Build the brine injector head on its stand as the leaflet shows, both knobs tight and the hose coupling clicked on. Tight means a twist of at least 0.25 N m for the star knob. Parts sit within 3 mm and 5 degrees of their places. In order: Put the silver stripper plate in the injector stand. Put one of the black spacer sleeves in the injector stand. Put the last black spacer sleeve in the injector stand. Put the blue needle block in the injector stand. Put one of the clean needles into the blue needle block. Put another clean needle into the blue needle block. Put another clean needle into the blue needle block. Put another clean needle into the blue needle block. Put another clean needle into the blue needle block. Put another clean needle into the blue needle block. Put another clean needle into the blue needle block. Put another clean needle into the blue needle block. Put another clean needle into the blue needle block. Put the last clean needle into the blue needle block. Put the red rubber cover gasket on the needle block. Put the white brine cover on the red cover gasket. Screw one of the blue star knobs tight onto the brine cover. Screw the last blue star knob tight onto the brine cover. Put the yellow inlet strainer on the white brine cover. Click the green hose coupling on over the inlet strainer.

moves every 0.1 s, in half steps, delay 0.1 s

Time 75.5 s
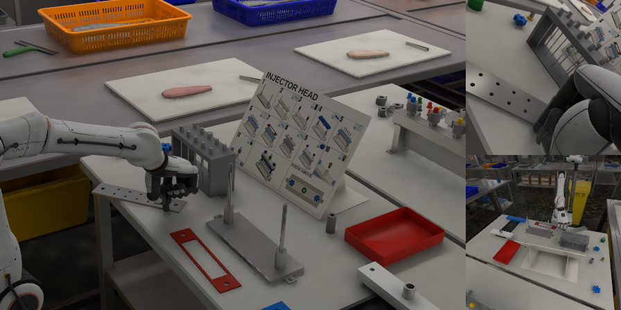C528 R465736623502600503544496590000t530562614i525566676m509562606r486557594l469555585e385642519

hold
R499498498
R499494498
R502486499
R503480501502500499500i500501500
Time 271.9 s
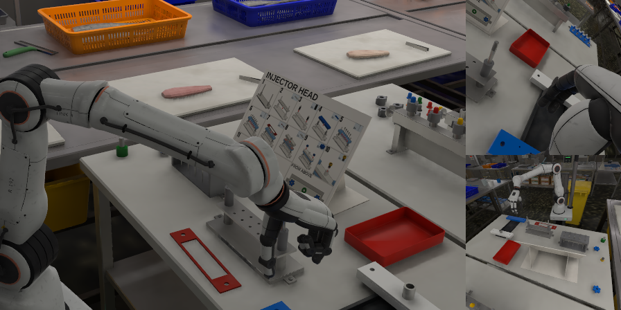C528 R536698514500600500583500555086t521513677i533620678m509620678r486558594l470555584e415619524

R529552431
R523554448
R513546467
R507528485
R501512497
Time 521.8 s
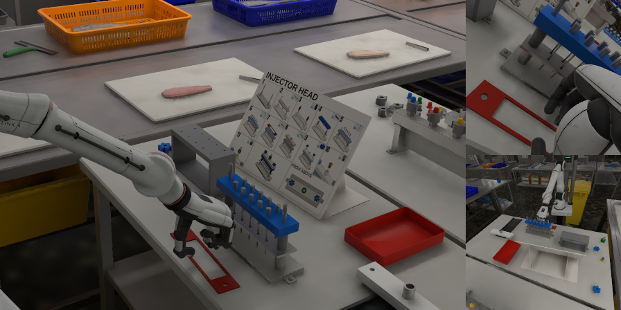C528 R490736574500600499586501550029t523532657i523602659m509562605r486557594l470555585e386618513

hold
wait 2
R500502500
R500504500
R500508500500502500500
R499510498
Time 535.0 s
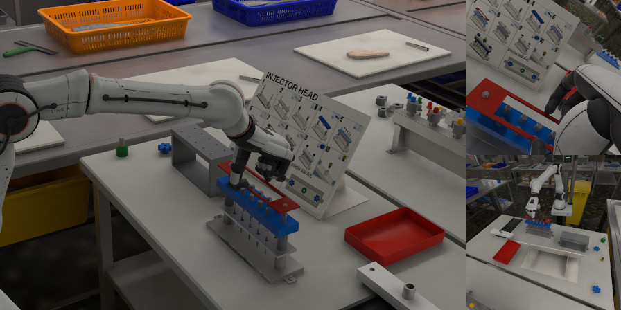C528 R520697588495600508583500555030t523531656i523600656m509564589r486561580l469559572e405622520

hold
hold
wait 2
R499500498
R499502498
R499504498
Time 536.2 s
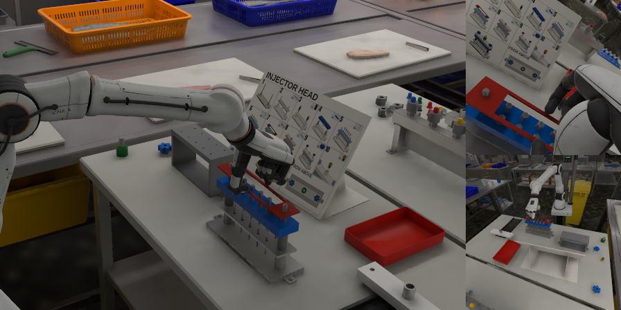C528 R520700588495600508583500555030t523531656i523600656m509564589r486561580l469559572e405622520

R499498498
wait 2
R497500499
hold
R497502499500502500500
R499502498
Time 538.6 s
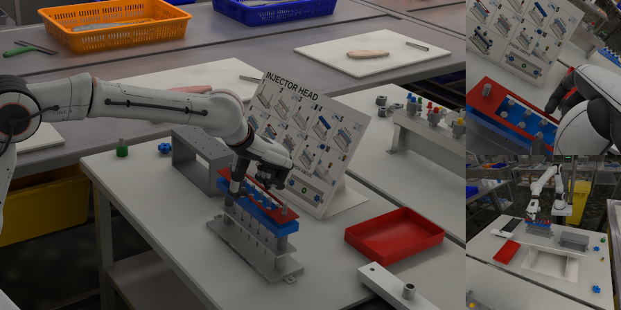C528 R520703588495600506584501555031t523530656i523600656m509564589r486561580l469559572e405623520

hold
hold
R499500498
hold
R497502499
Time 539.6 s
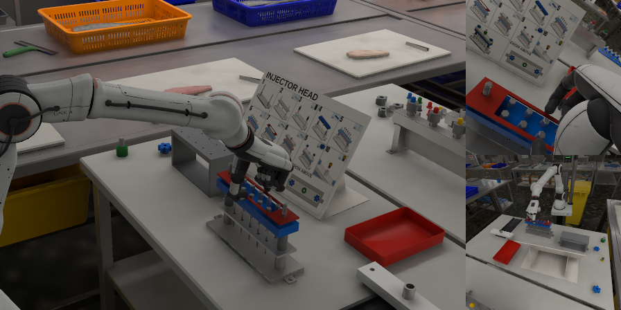C528 R520704588495600506584500555031t523530656i523600656m509564589r486561580l469559572e405623521

hold
R500500500
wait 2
R499500498t501507498i501495498
Rt500503500i500498500
Rt500499501i500501500
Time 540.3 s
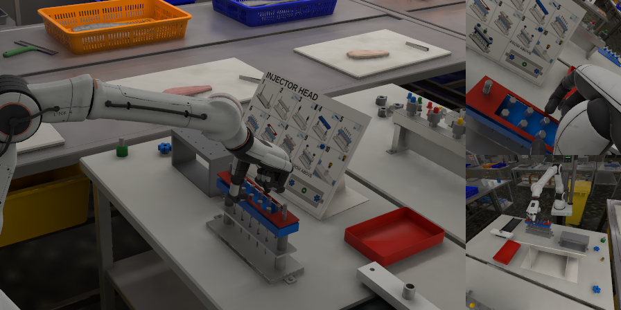C528 R521705588496600506584500555031t523530656i524600656m509564589r486561580l469559572e405623521

Rt499498503i499501502
Rt500497505i499503504
Rt498499504i499504507m500499504r500499502l500499502
Rt499500502i499503505m500499508r500500505l501496504
Rm500499508r500499506l501497507
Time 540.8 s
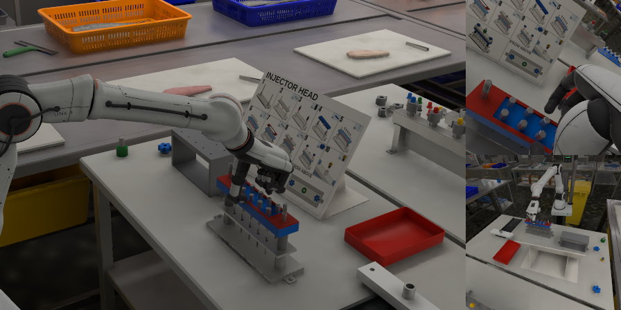C528 R521705588496600506584500555035t521527661i522604662m509564591r486560581l469558573e406623521

Rm500500509r500499504l501499504
Rt500500501m500499507r500496506l501500503
Rm500499506r500497505l501500502
Rm500499504r500498506l500500502
Rr500500503l500500502
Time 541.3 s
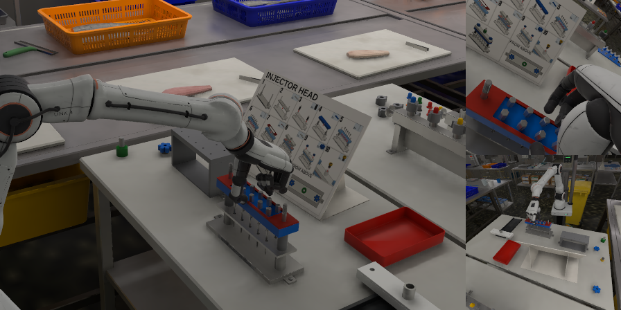C528 R521705588496600506584500555034t521528662i522604663m509562604r486557590l470556580e406623521

R497496499t501500500r500500503l500500502
R497482499l501500502
R499464498l501500503
R499440498
R500422496
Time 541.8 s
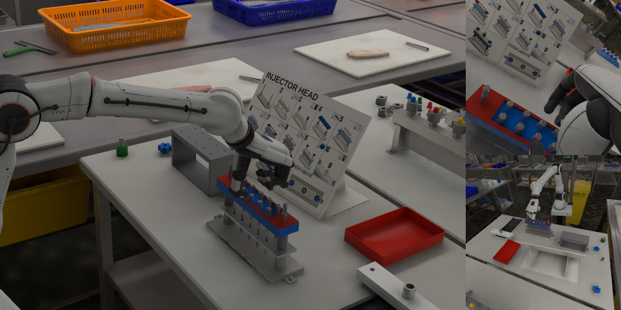C528 R521700588496600506584500555034t522528662i522604663m509562605r486557594l470556584e405622520

R505422485i500501500
R515436473
R527460453498500501500
R537476439496500500500
R544490430
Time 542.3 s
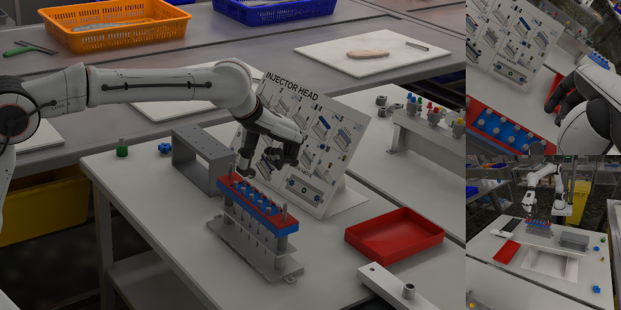C528 R525684580496600505584500555034t522528662i522605663m509562605r486557594l470556584e405622519

R546496429497500497500
R547498427
R544496430497500497500
R545498427495502498500
R547500427495502498500
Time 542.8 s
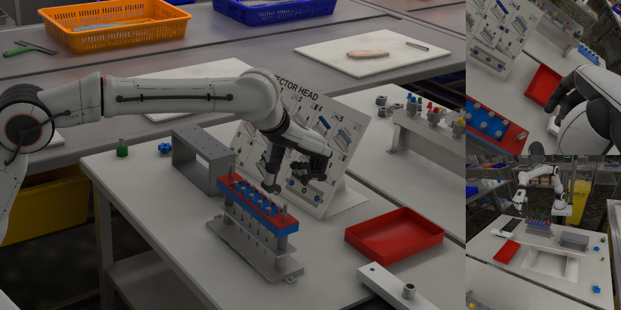C528 R538683561498600502584500555034t522528662i522605663m509562605r486557594l470556584e413625516

R548504428495500498500
R547510431
R543518432
R542524435499502498500
R544532434
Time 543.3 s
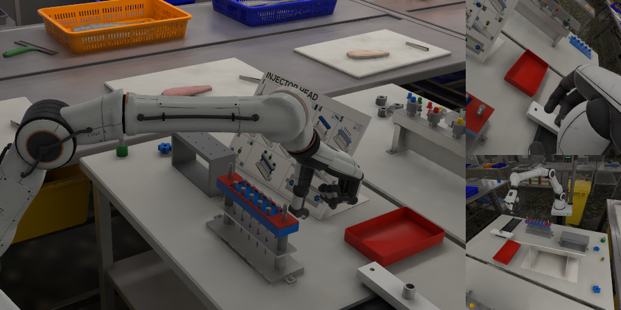C528 R552687541499600499584501554034t522528662i522605663m509562605r486557594l470556584e424630512

R543536439
R545540438
R544540436
R542540437
R542538435
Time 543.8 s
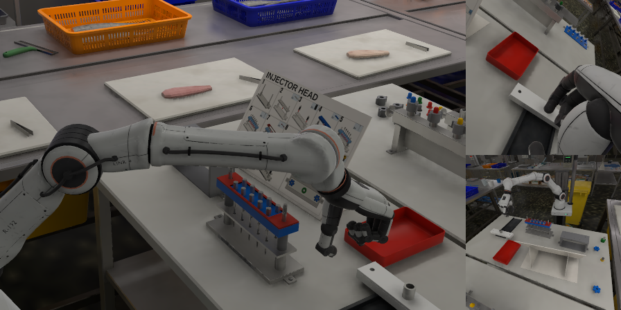C528 R565697524499600499584501554034t522528662i522605663m509562605r486557594l470556584e436639507

R542538437
R541536439
R532530454
R520520469
R509508484
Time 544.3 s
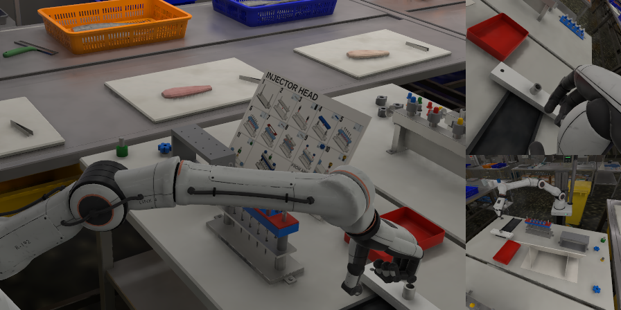C528 R575708509499600499584501554034t522528662i522605663m509562605r486557594l470556584e449653500

hold
hold
R498496501
hold
Rt500499501i500502502m500500501
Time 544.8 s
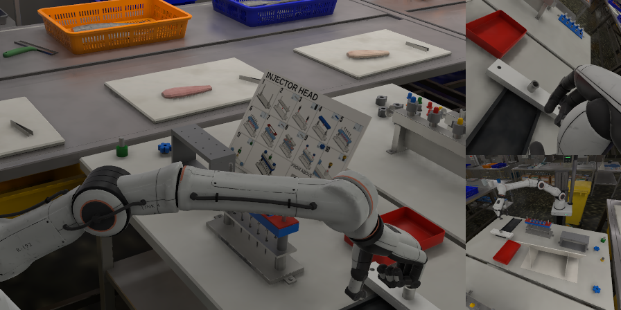C528 R576708508500600499584501554034t522528662i522605663m509562605r486557594l470556584e450655499

Rt501493506i501511510m499501516
Rt501477514i503527515m498516545
Rt499465513i508536511m499558566
Rt495471507i507525504m501576554
Rt500481500i507514499m501561525
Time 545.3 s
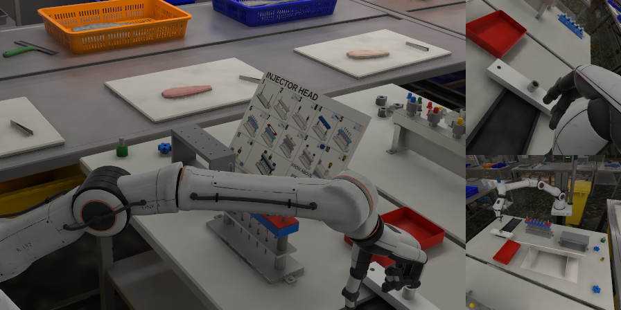C528 R576708508500600499584501554098t522499677i527640678m507595667r486557594l470556584e450655499

Rt501492499i505506499m501532502
Rt502494499i504503500m501516499
Ri502501500
B503500500
B514500500
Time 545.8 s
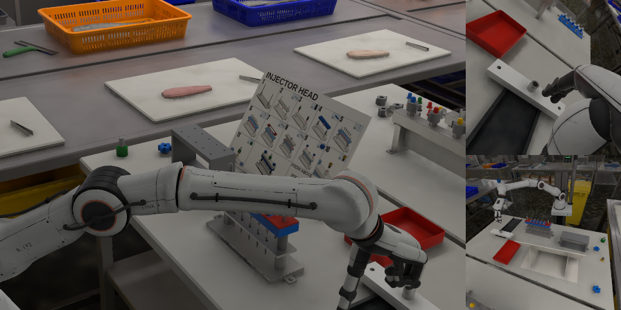C528 R577708508500600499584501554136t522484675i534648677m509648678r486557594l470556584e450655499

B530500500
B543500500
B551500501
B552500501
B548500500
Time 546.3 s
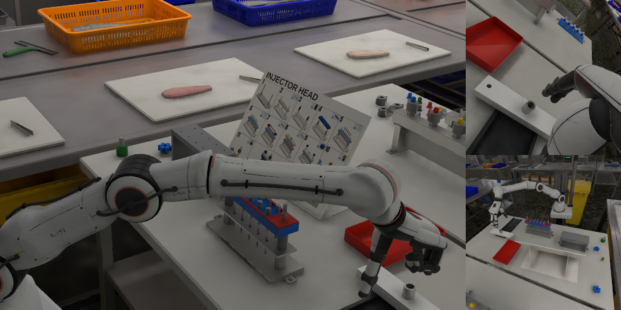C528 R591708522500600499584501554136t522484675i534648677m509649678r486557594l470556584e462655511

B537500500
B523500500
hold
hold
hold
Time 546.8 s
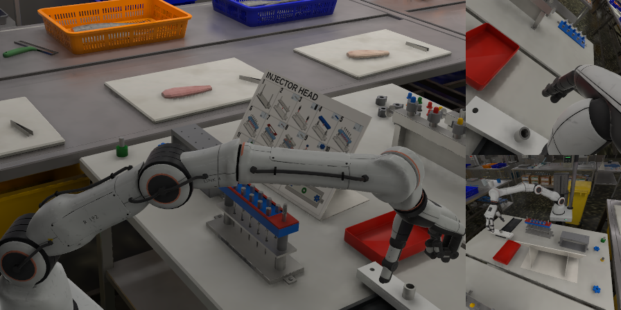C528 R601708531499600499584501554136t522484675i534648677m509649678r486557594l470556584e475655523

hold
hold
hold
hold
R498502501t500501500i500498501m500499500
R499510503t500505502i500494502m500497501r500500499l500500499
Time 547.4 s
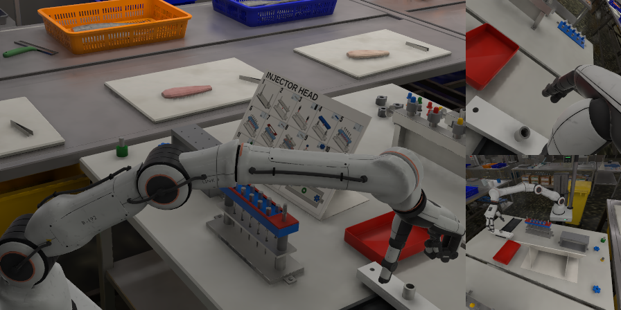C528 R601708531500600499584501554136t522484675i534648677m509649678r486557594l470556584e475655523

R499520503t499506501i500495501m500497500r500501500l500500501
R499524503t499510501i500492500m500493500
R497526503t500512500i500491499m500489499l500500501
R498528505i500490499m500488500
R500528504500498500500i500489500m500488500
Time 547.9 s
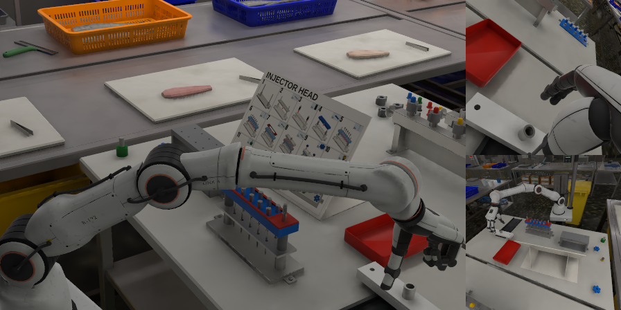C528 R601714532499600499584501554124t521494676i534637678m509641678r486558594l470556585e474655523

R501528504i500494500m500487500r500499500
R501528502t499501498i500494500m500488500
R499528503499500498500t499507500i500495500m500495500
R497530503t500512500i500495500m500495500
R498530501t500511500i500494500
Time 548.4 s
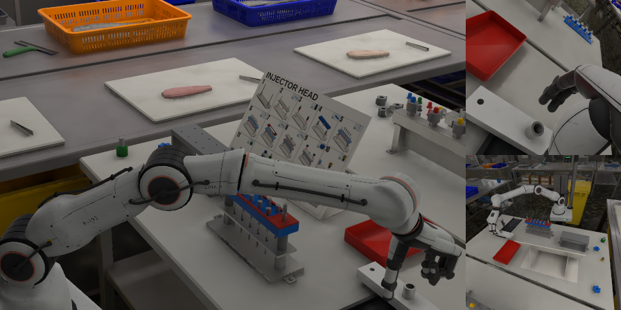C528 R602723533499600499584501555100t521503677i534625678m509623678r486557594l469556585e475656523

R498530501t500503500i500496500m500496500r500500499l501500499
R498528501t500511500i500491500m500492499r500500496l501500496
R498520501t500501500i500499500m500499500r500501500l501500500
R496512501t501509500i500496500m500497500r500501499l500500499
R496504501t500497500i500503500m500504501r500500502l500500502
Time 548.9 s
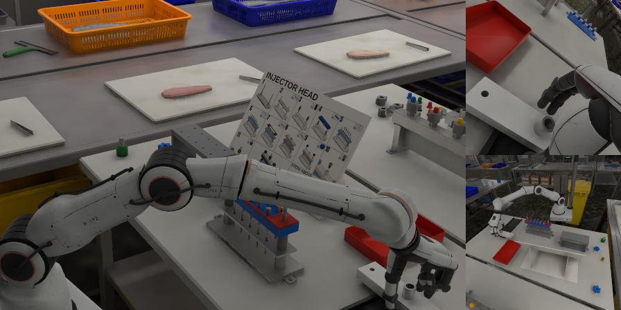C528 R602731533499600499584501555077t521517677i534616678m509615677r486557592l470556583e476657523

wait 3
Rt500499500
hold
hold
R496496501
hold
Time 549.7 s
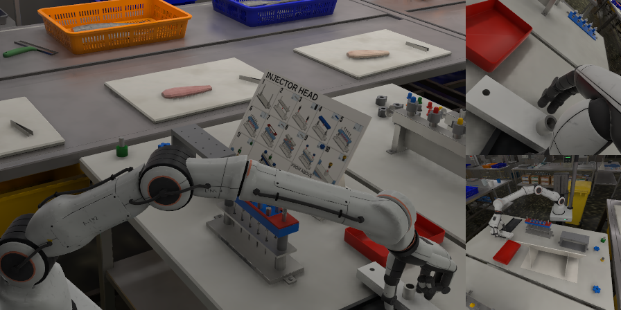C528 R602732533500600499584501555083t521514677i534619678m509619678r486557594l470556584e475656523

hold
hold
R497500497
R496502495
hold
hold
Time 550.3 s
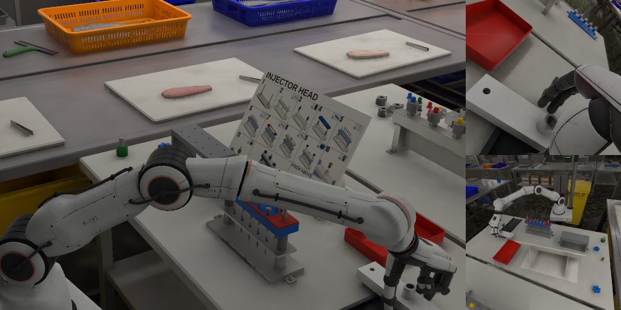C528 R602732533500600499584501555083t521514677i534619678m509619678r486557594l470556584e475656523

hold
Rt500505500i500495500m500495500
hold
Ri500495500m500495500
Rt500504500i500495500m500495500
Rt500504500i500495500m500495500
Rt500504500i500495500m500495500
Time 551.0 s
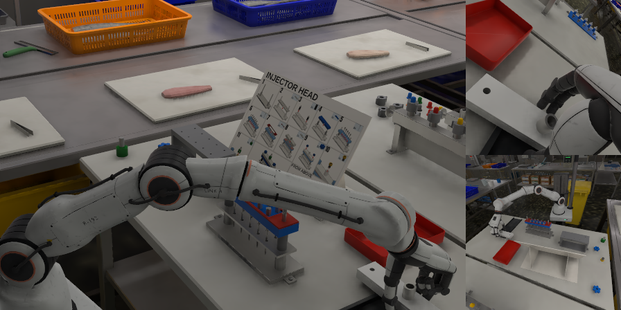C528 R602732533500600499584501555073t521519677i534613678m509613678r486557594l470556584e475656523

Rt500504500i500495500m500495500
Rt500504500i500495500m500495500
Rt500504500i500495500m500495500
Rt500504500i500495500m500495500
Rt500505500i501500500m500499500
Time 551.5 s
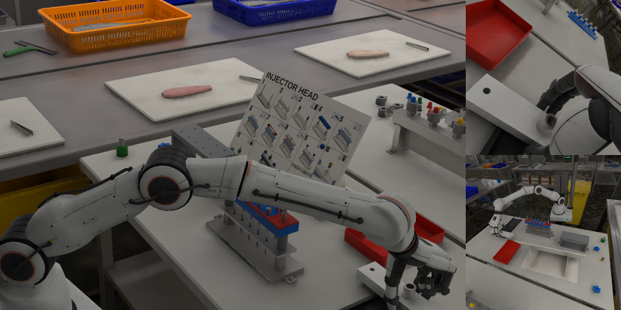C528 R602732533500600499584501555059t522525677i534605678m509605678r486557594l470556584e475656523

Rt500505500i500501500
Rt500504499i500497500m500497499
Rt501514497i499491499m500491498r500501497l500500497
Rt502524494i498486497m500486496r500500496l501500496
Rt502528494i498486497m500486496r500500496l501501496
Rt502529493i498485497m499485496r500500496l501501496
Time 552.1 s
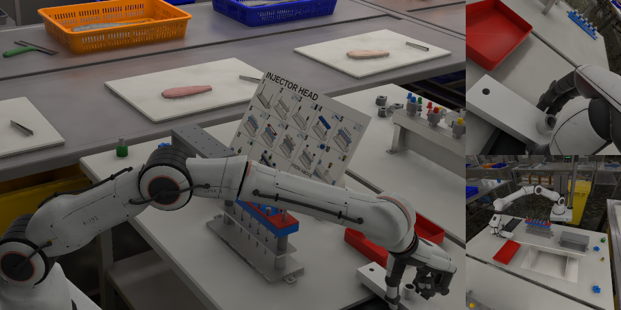C528 R602732533500600499584501555051t522530676i534602678m509602678r486557591l470556582e475656523

Rr500500496l501501496
Rr500501496
Ri499486497r500501496l500501497
Rr499501496l500501497
hold
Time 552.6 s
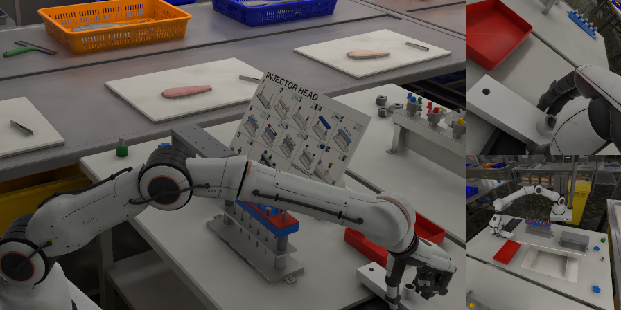C528 R602732533500600499584501555050t521530676i533601678m509601678r487558585l470557577e475656523

R498492501r499501497l500501497
R498488501
R498482501
R496478500r500502498l500501499
R496478500
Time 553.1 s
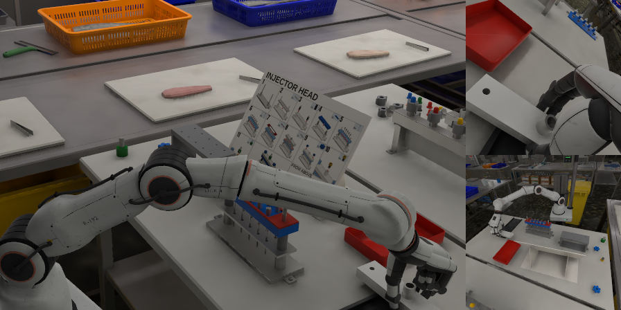C528 R602731533500600499584501555050t522530676i534601678m509601678r486558581l469559573e475656523

R497476499
R497478499
R497482499
R498486501
hold
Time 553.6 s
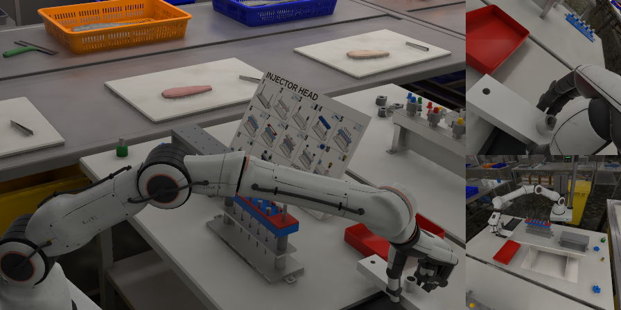C528 R602727533500600499584501555050t522530676i534601678m509601678r486560579l469560572e475655523

hold
hold
R492484501
R485470499
R478450500
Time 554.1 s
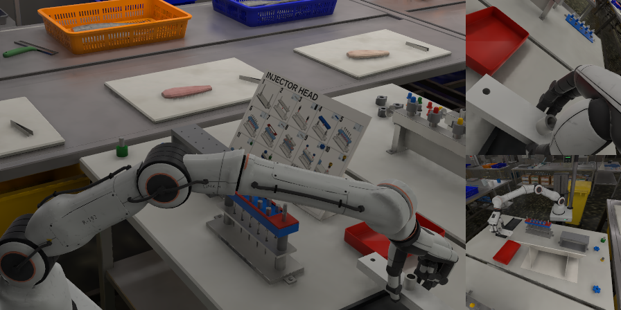C528 R601725533500600499584501555050t522530676i534601678m509601678r486560579l469560572e474655523

R472442500
R473434502
R473436502
R472434500
R470432499
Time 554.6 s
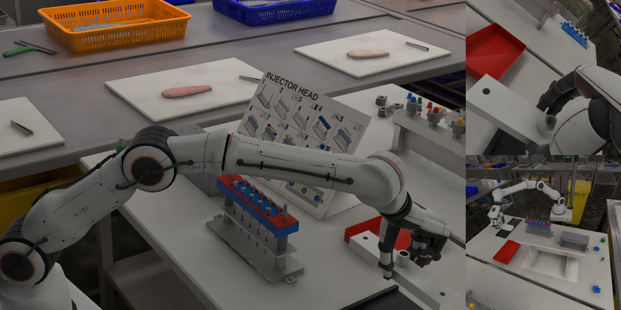C528 R595710533500600499584500555050t522530676i534601678m509601678r486560579l469560572e468647524

R470430499500498500500
R472432500
R471436502500500500500
R468440506
R463446510
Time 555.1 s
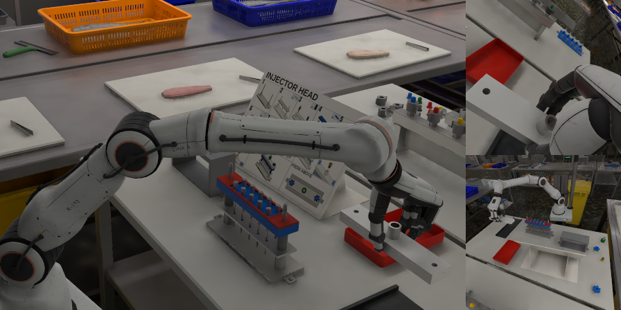C528 R587692533501600499584500555050t522530676i534601678m509601678r486560579l469560572e461640524

R463454514
R459464522
R453474529
R450484536
R448488539
